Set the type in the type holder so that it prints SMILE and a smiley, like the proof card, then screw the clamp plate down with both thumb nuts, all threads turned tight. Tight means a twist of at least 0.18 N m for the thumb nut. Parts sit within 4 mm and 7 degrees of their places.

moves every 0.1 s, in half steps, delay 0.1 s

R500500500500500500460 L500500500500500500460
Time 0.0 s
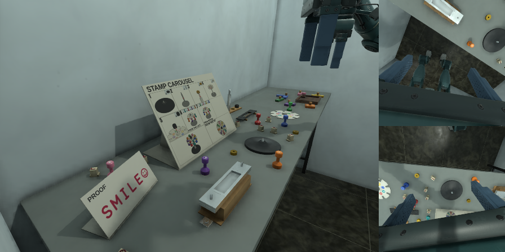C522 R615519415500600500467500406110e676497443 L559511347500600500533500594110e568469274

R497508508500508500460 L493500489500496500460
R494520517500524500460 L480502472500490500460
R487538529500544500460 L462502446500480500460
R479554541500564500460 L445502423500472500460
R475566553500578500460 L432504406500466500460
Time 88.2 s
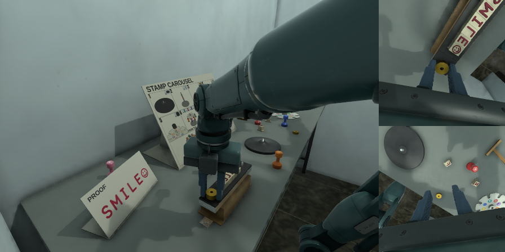C522 R591550457500600500478500598040e664502473 L512581336500600500591500458025e530499268

L499502502500616500500e500498500
L502502501500616500500
L502502501500618500500
L502502501500616500500e500498500
L500502500500616500500
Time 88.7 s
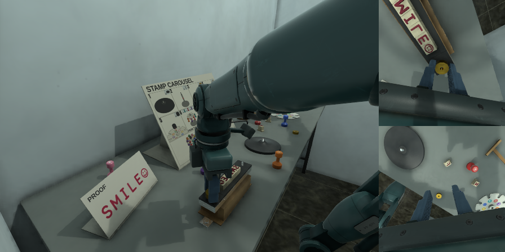C522 R591550457500600500478500598040e664501473 L511581336500600500505500400025e530500268

L500502500500618500500
Re500502500 L500502500500618500500e499496502
L502502501500616500500
L501502503500616500500
L502502501500618500500
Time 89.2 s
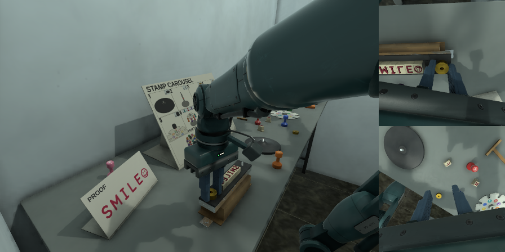C522 R591550457500600500478500598040e664501473 L511581336500600500414500449025e530499268

L502502501502618501500
Re500502500 L502502501500618500500e499496502
L501502503500616500500
L502502501500616500500
L502502501500616500500
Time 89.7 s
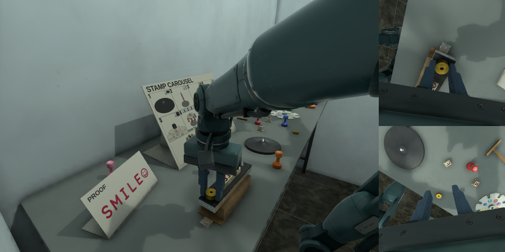C522 R591550457500600500478500598040e664502473 L512581336499600500416500554025e530499268

L502502501500616500500e500498500
L502502501500616500500
L502502501500616500500
L502502501500618500500
Re500502500 L502502501500616500500e499496502
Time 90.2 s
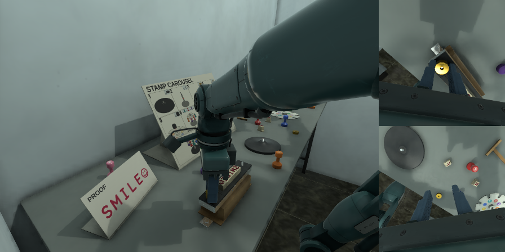C522 R591550457500600500478500598040e664501473 L512581336499600500509500600025e530499268

L503502499500618500500
L503502499500618500500
L501502498500608500500
L500502500500568500500
L500502500498524499500
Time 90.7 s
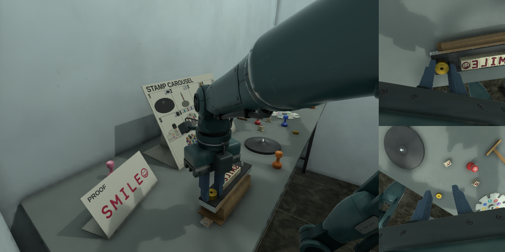C522 R591550457500600500478500598040e664501473 L512581336500600501590500543025e530499268

hold
hold
L500502500500500500515
L501502498500500500508
hold
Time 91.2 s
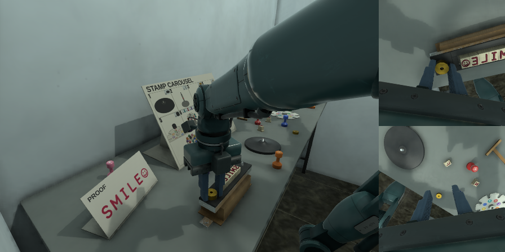C522 R591550457500600500478500598040e664501473 L512581336500600500592500538030e530499268

hold
L500500500500490500500
L499500502500450500500e500496500
L499500502500406500500
L500498500500386500500
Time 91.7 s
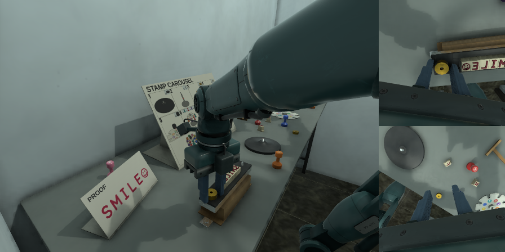C522 R591550457500600500478500598040e664501473 L512581336500600501579500561033e530499268

L500498500500382500500e501498498
L500498500500382500500
L499498502500380500500
L500500500500380500500e500498500
L500500500500382500500
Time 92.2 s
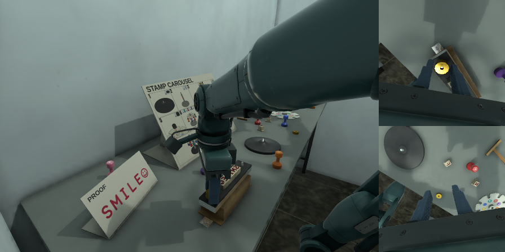C522 R591550457500600500478500598040e664501473 L512581336500600500480500598033e530499268

L502500501500382500500
Re500502500 L502502501500380500500e500500500
L500500500500382500500
L500500500500382500500
L500500500500382500500e501500496
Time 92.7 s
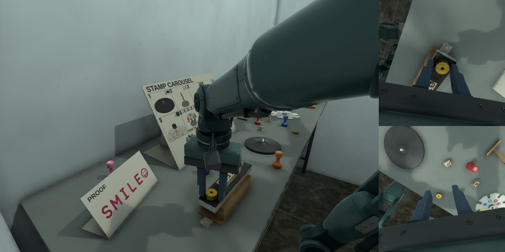C522 R591550457500600500478500598040e664501473 L512581336500600500403500525033e530499268

L500500500502382501500
Re500502500 L500498500500380500500e501496498
L498500499500380500500
L498500499500382500500
L501500498500380500500
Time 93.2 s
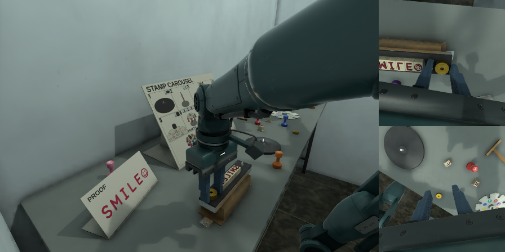C522 R591550457500600500478500598040e664501473 L512581336500600500435500424033e530499268

Re500502500 L500500500500382500500e499496502
L500500500500382500500
L500500500500382500500
L500500500500382500500
L500500500500380500500e500500500
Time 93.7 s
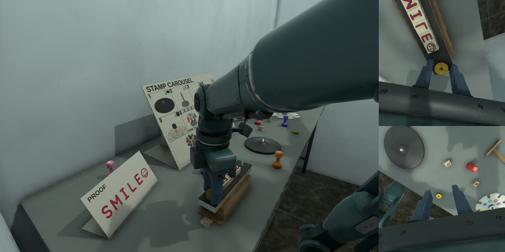C522 R591550457500600500478500598040e664502473 L512581335500600500540500408033e530499267

L500502500501382498500
L499502502501380498500
Re500502500 L500500500500390500478e499498504
L500500500500432500500
L500500500500474500500
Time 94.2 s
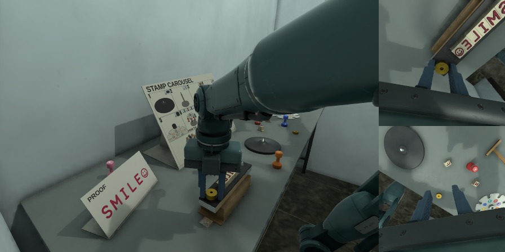C522 R591550457500600500478500598040e664501473 L512581336500600501599500488026e530500268

hold
hold
hold
L500500500500550500500
L500500500500600500500
L502500501500618500500
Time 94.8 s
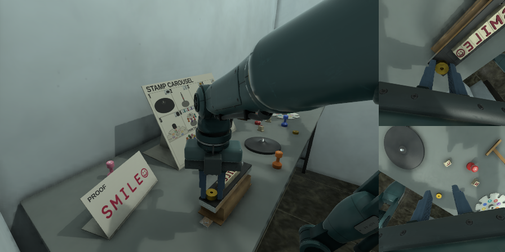C522 R591550457500600500478500598040e664501473 L512581336500600501598500479025e530499268

L502500501500618500500e499496502
L502500501500620500500
L502502501500618500500
L502500501500618500500
Re500502500 L502500501500620500500e499494502
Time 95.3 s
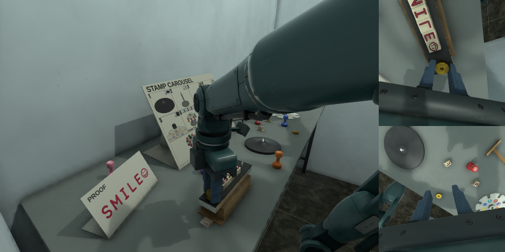C522 R591550457500600500478500598040e664501473 L512581336501600500525500403025e530499268

L500500500500618500500
L500500500500620500500
L500500500502620501500
L502500501502620501500
Re500502500 L500500500500620500500e499494502
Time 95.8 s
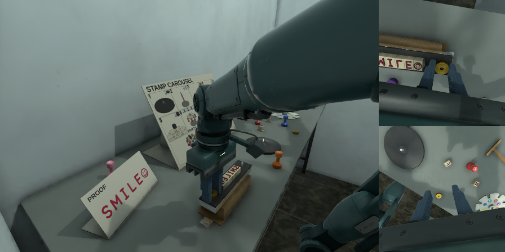C522 R591550457500600500478500598040e664501473 L512581336500600500424500435025e530499268

L500500500500618500500
L500500500500620500500
L500500500500620500500
L499500502500618500500e500498500
L499500502502620501500
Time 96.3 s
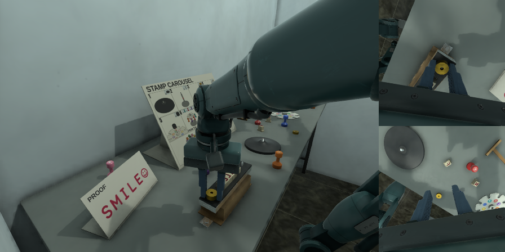C522 R591550457500600500478500598040e664501473 L512581336500600500409500540025e530499268

L499500502502620501500
Re500502500 L501500503500620500500e499496502
L501500503500618500500
L501500503500618500500
L501500503502620501500
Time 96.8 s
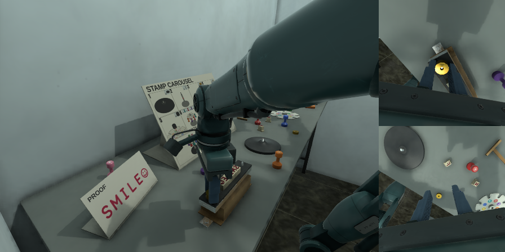C522 R591550457500600500478500598040e664501473 L512581336500600500496500600025e530499268

Re500502500 L501500503502618501500e499494502
L499500502500618500500
L499500502500610500500
L502500501500570500500
L502500501
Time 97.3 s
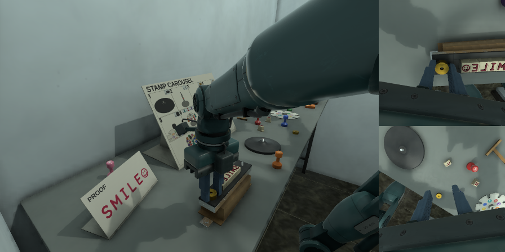C522 R591550457500600500478500598040e664502473 L512581336500600500587500549025e530498268

L502500501500504500500
hold
L502500501500500500514
L502500501500500500508
L500500500
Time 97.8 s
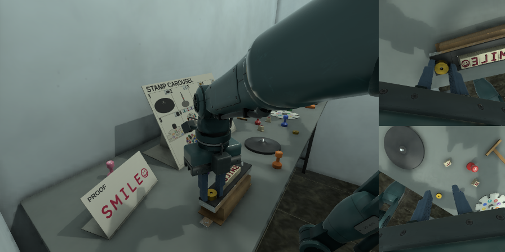C522 R591550457500600500478500598040e664502473 L512581336500600500592500539032e530498268

hold
L498500499500490500500
L500500500500450500500
L500500500500406500500
L500500500500386500500e501498498
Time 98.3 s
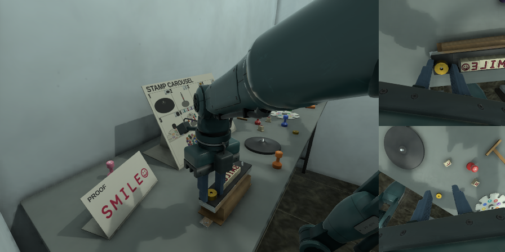C522 R591550457500600500478500598040e664502473 L512581336500600500579500561033e530499268

L500498500500382500500
L500498500500380500500
L500500500500382500500e501498498
L500500500500380500500
L500498500500380500500
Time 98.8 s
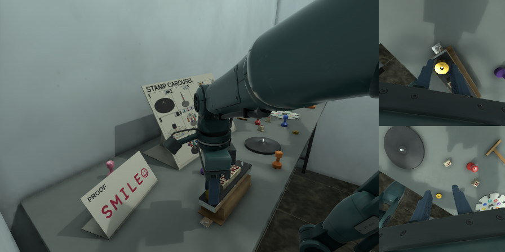C522 R591550457500600500478500598040e664502473 L512581336500600500480500598033e530499268

L500500500500382500500e501498498
L500500500500382500500
L500500500500382500500
L500502500500380500500e501498498
L500502500502382501500
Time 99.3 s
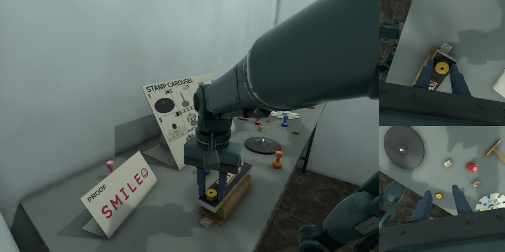C522 R591550457500600500478500598040e664502473 L512581336500600500403500525033e530499268

L500500500500382500500
L503500499500382500500
L500500500500380500500e500498500
L500500500500382500500
L499500502500382500500
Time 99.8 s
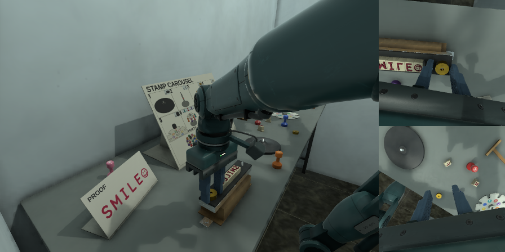C522 R591550457500600500478500598040e664502473 L512581336500600500435500424033e530499268

L500500500500382500500e500500500
L500500500500382500500
L500500500500380500500
L500502500500380500500e502498501
L498500499500380500500
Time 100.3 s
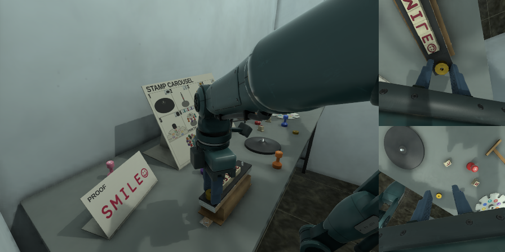C522 R591550457500600500478500598040e664501473 L512581336500600500540500408033e530499268

L500498500501382498500
L500500500501382498500
L500502500500390500478e500500500
L500500500500432500500
L500500500500476500500
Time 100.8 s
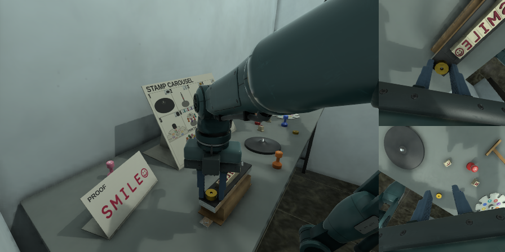C522 R591550457500600500478500598040e664501473 L512581336500600501599500488028e530500268

hold
hold
hold
L500500500500550500500
L500500500500600500500
Re500502500 L500500500500618500500e499494502
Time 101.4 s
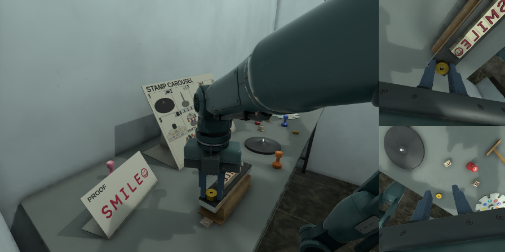C522 R591550457500600500478500598040e664501473 L512581336500600501595500468025e530500268

L500500500500618500500
L500500500500620500500
L500500500499620502500
L500500500499618502500
Re500502500 L500500500500618500500e499494502
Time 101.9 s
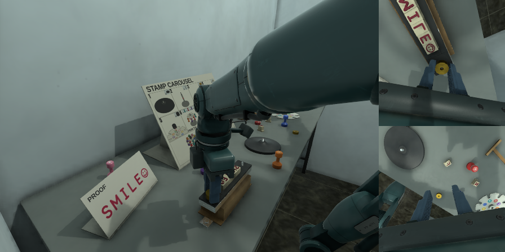C522 R591550457500600500478500598040e664501473 L512581336500600500513500401025e530499268

L500500500500620500500
L500500500500618500500
L500500500500620500500
L502500501500618500500
L502500501500618500500e500496500
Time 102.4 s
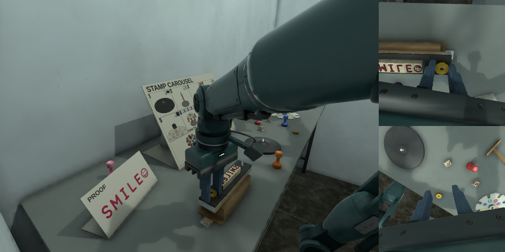C522 R591550457500600500478500598040e664502473 L512581336500600500417500444025e530499268

L502500501500620500500
L502500501500620500500
Re500502500 L499500502500620500500e499496502
L499500502500620500500
L502500501500618500500
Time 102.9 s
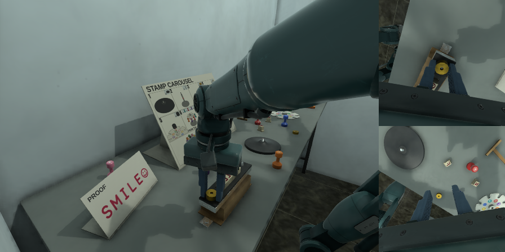C522 R591550457500600500478500598040e664501473 L512581336500600500414500550025e530499268

L502500501500620500500
L501500503500618500500e500498500
L501500503500620500500
L499500502500618500500
Re500502500 L499500502500620500500e500496500
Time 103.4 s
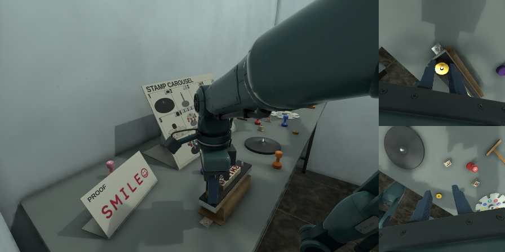C522 R591550457500600500478500598040e664501473 L512581336500600500508500600025e530499268

L499500502500618500500
L500500500500618500500
L502500501500612500500
L502500501500570500500
L502500501500524500500
